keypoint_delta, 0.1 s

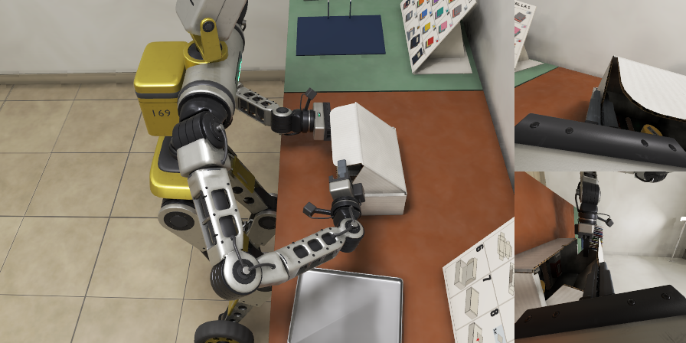R 133 1045 955, 5 0 100, -28 -96 2, 2. L 195 1104 1174, 100 7 -3, -2 -3 -100, 2. Base. Camera 1221, -6 74 67, 100 7 0

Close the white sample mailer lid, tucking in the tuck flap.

R501501500499495500500504499 L500501500501501505501501496 B500500500
